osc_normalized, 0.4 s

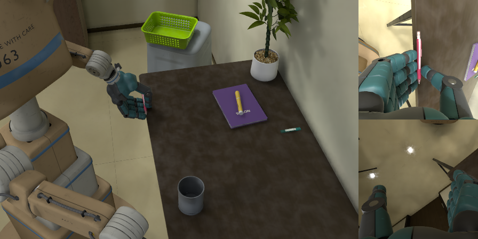R 661 -242 172, 0 0 -100, 0 100 0, 156, tips 0 -96 181, 43 93 184, 14 93 184, -14 93 184, -43 93 184. L 185 376 17, 37 36 -86, 61 60 52, 7, tips 0 20 181, 43 -13 184, 14 -13 184, -14 -13 184, -43 -13 184. Camera 980 -506 1155, -40 57 -72, 82 57 -1

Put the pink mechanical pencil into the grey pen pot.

[0.000, 0.000, 0.000, 0.000, 0.000, 0.000, -1.00, 0.000, 0.000, 0.000, 0.000, 0.000, 0.000, 0.000, 0.000, 0.000, 0.000, 0.000, 0.000, 0.000, 0.000, 0.000, 0.000, -0.004, 0.020, 0.000, 0.000, 0.000, 1.00, 0.000, 0.000, 0.000, 0.000, 0.000, 0.000, 0.000, 0.000, 0.000, 0.000, 0.000, 0.000, 0.000, 0.000, 0.000]
